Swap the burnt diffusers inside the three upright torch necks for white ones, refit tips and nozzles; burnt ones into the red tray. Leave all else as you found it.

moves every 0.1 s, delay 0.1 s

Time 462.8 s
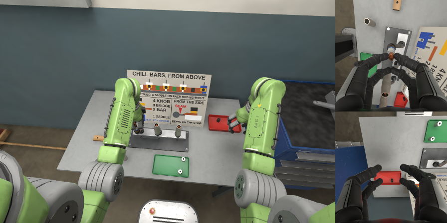C555 R579654336500600501400500508040t518472647i518528647m482528646r482472646e556609265 L462664348500600500500500600009t519513646i518488645m482494644r482506643e453614273 E505555

L498500496500519500500
L498500496500519500500
L498500496500518500500i501511496
L498500496500518500500i501511496e499504498
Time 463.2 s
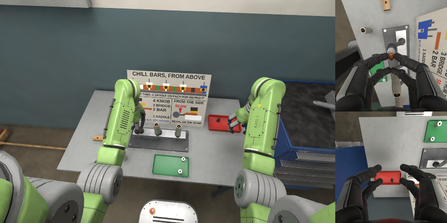C555 R579654336500600501400500508040t518472647i518528647m482528646r482472646e556609265 L462664347500600500529501596009t519513646i518488645m482494644r482506643e452613272 E505555

L498500496500519500500i501511496
L497500496500519500500i501511496
L497500496500519499500i501511496
Re500499501 L497500496500519499500t499491496i501511496e499504498
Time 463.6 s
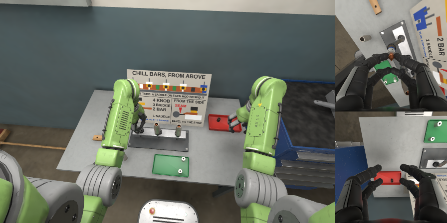C555 R579653336500600501400500508040t518472647i518528647m482528646r482472646e556609265 L461663345500600500555500583009t519513646i518488645m482494644r482506643e452612270 E505555

L497500496500519500500i501511496
L496500497500519500500i501511496
L497500497500518500500i501511496
L497500497500518500500i501510496
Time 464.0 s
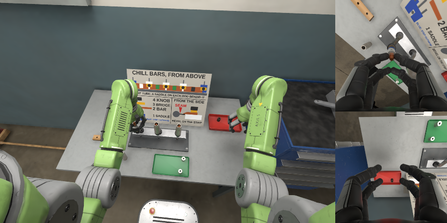C555 R579652336500600501400500508040t518472647i518528647m482528646r482472646e556608265 L460662344500600500577500564009t518513646i518488645m482494644r482506643e452612269 E505555

L496500497500519500500i501510496
L496500498500519500500i501511496
L496500498500519500500i501510496
L496499498500519500500
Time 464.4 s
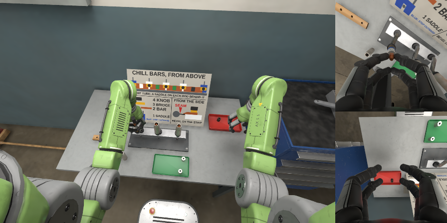C555 R579652336500600501400500508040t518472647i518528647m482528646r482472646e556608265 L459663344500600500592500539009t518513646i518488645m482494644r482506643e452610268 E505555

L496499499500518500500
L497500499500514500500
L498499499500510500500
L498499499500506500500
